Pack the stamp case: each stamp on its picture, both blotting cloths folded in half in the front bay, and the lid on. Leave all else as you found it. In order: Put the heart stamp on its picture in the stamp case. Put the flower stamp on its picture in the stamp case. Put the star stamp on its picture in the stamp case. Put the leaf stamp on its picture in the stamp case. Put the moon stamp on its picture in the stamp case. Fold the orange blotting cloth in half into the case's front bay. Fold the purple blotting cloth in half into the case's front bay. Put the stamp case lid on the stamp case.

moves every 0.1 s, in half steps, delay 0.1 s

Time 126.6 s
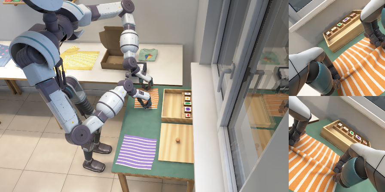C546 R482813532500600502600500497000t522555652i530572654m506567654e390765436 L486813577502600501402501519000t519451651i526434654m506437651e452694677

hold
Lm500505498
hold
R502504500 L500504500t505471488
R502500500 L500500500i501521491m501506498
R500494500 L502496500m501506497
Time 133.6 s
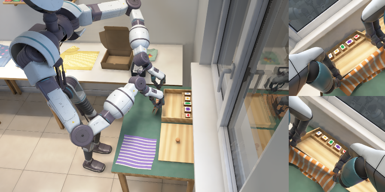C546 R505790509499600502600501497000t522555652i530572654m506567654e400751425 L510790555501600501402501519000t520449652i531435655m505439653e467684662

R530512497 L532510496
R530512495 L530512495
R530512495 L530510495
R530510495 L530510495
R530512497 L532510496
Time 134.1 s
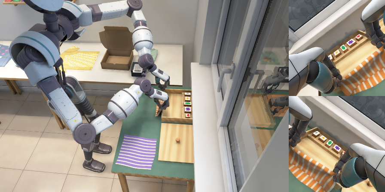C546 R512793508499600502600501497000t522555652i530572654m506567654e404751428 L518792554501600501402501519000t520449652i531435655m505439653e469685659

R530510497 L530512497e509500485
R530512497 L528514497
R530512495 L528514497
R526518498 L526518498
R526520496 L524518496
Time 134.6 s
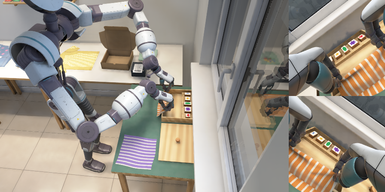C546 R520796507499600502600501497000t522555652i530572654m506567654e407751431 L526796553501600501402501519000t520449652i531435655m505439653e471686655

R526520498e510496508 L522520497
R522522497 L522522497
R520522497 L522522499
R520524497 L520524497
R520524497 L520524497
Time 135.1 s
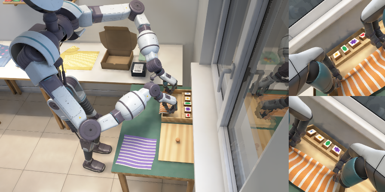C546 R526802507499600502600501497000t522555652i530572654m506567654e410751433 L531802552501600501402501519000t520449652i531435655m505439653e473689651

R522522499 L522522497e510508481
R522522499 L522524497
R524518498 L524520496
R526516496 L526520498
R524516498 L526516498
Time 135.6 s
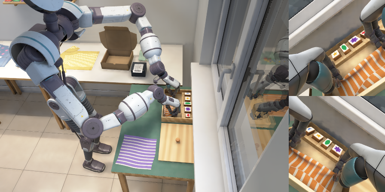C546 R532807506499600502600501497000t522555652i530572654m506567654e412751437 L537807551501600501402501519000t520449652i530435655m505439653e475691647

R522516499 L522514497
R518512498 L518510498
R514508497 L512506499
L506504500
hold
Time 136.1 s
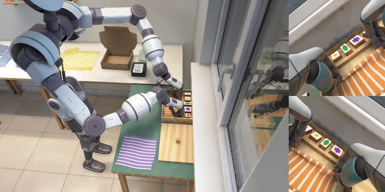C546 R536810505499600502600501497000t522555652i530572654m506567654e414751440 L541810551501600501402501519000t520449652i530435655m505439653e476693645

hold
R500500500
hold
R504500499 L502500500
R506498499 L506498499
R508498498 L510498500
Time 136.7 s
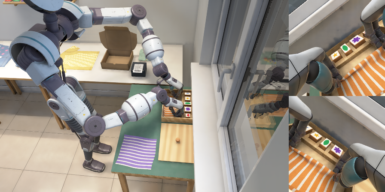C546 R536810505499600502600501497000t522555652i530572654m506567654e415751440 L542810551501600501402501519000t520449652i530435655m505439653e476693644

R508498498 L512498499e504492493
R508498498 L512498499
R510496498 L512494497
R510498498 L510496498
R510498500 L510496500
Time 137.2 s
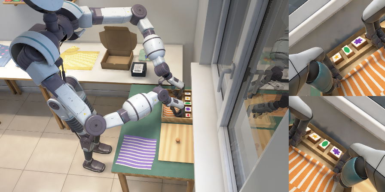C546 R538809505499600502600501497000t522555652i530572654m506567654e416750441 L544809550501600501402501519000t520449652i530435655m505439653e477692643

R510498500 L512498499
R508498498 L512498499
R505500497 L510498498
R505500497 L508498498
L504498499
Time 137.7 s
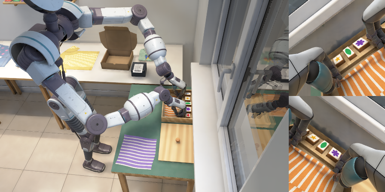C546 R541809505499600502600501497000t522555652i530572654m506567654e417750441 L547808550501600501402501519000t520449652i530435655m505439653e477692642

hold
hold
hold
R498500500 L496500501
R494500501 L494500501
R490500500e496498491 L490502502
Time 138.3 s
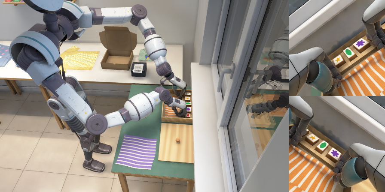C546 R540809505499600502600501497000t522555652i530572654m506567654e417750441 L547808550502600501402501519000t520449652i530435655m505439653e477692642

R488500501 L488502503
R489498499 L486502501
R486498501 L484502502
R486496501 L484502500
R486496501 L484500500e499496504
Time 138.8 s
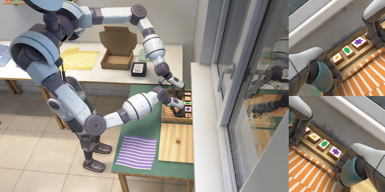C546 R537808505499600502600501497000t522555652i530572654m506567654e415750439 L543809550502600501402501519000t520449652i530435655m505439653e476693644

R486498501 L486498501
R488500501 L486498503
R490500500 L488500501
R494498500
L498500500
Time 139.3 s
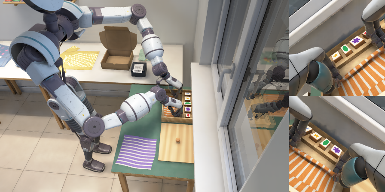C546 R534808505500600502600501497000t522555652i530572654m506567654e413751438 L540808550502600501402501519000t520449652i530435655m505439653e476692645

R498502500
hold
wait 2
R498500500 L498500500
R496500501 L496500501
R492500502 L494498501
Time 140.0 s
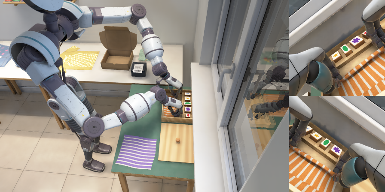C546 R534808505499600502600501497000t522555652i530572654m506567654e413751438 L540809551501600501402501519000t520449652i530435655m505439653e475692646

R490500502 L492498500
R490502500 L488500501
R488502501 L486502501
R488502501 L486500501
R490500502 L488498503500498500500
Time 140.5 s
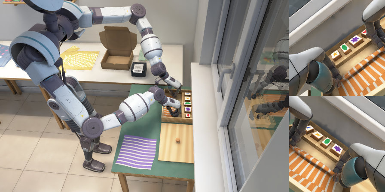C546 R531808506499600502600501497000t522555652i530572654m506567654e411752437 L537808551502600501402501519000t520449652i530435655m505439653e475692647

R494500501 L490498502
R496500501 L494500501
hold
hold
hold
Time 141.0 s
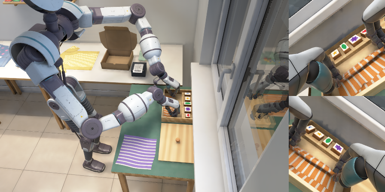C546 R530808506499600502600501497000t522555652i530572654m506567654e411752436 L536808551502600501402501518000t520449652i530435655m505439653e474693648

R498496500 L498494499
R496490501 L496490499
R496484501 L496484499e502484501
R494480501 L494484501
R492476502 L492478500
R490476500 L488478501502502501500
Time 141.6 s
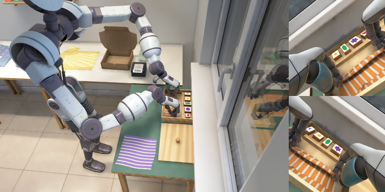C546 R529805506500600502600501497000t522555652i530572654m506567654e410752435 L535805551502600501402501518000t520449652i530435655m505439653e474690649

R488474503e499492486 L488476501
R488476503e499492488 L488478501
R486478501500500500500e497494488 L484478500
R486478501 L484476502
R484476502 L484476502
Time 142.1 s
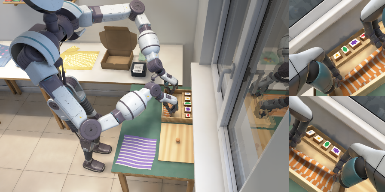C546 R526799506500600502600500497000t522555652i530572654m506567654e410750432 L531799551501600502402501519000t520449652i530435655m505439653e473687652

R482478502 L484480502
R482478502 L482480502
R480480501 L482480502
R482480502 L484480502
R484484502 L484484502
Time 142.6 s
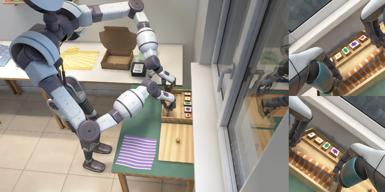C546 R521793507500600502600500497000t522555652i530572654m506567654e408750430 L527793552501600502402501519000t520449652i530435655m505439653e472684655

R486488503 L486490501e498490507
R490494502 L492492500e499490502
R496496501 Le500494502
L500498500
hold
